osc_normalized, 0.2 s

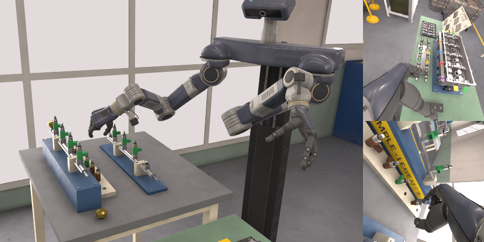R 467 -510 129, -23 -52 -83, 92 -39 -1, 26, tips 15 18 125, 15 75 125, 6 43 74, -10 41 64, -22 39 57. L 476 267 273, 66 -31 -68, -6 -93 36, 96, tips 15 12 123, 21 -106 124, 4 -106 125, -13 -107 122, -28 -104 102. Base. Camera 1414 557 647, -78 -54 -31, -58 81 4

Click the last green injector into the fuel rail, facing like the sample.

[0.269, 0.066, -0.090, -0.004, 0.000, 0.181, 0.45, 0.000, 0.000, 0.000, 0.000, 0.000, 0.000, 0.000, 0.000, 0.000, 0.000, 0.001, 0.010, -0.002, -0.001, 0.009, 0.000, 0.000, 0.000, 0.000, 0.000, 0.000, -1.00, 0.000, 0.000, 0.000, 0.000, 0.000, 0.000, 0.000, 0.000, 0.000, 0.000, 0.000, 0.000, 0.000, 0.000, 0.000, 0.000, 0.000, 0.000]
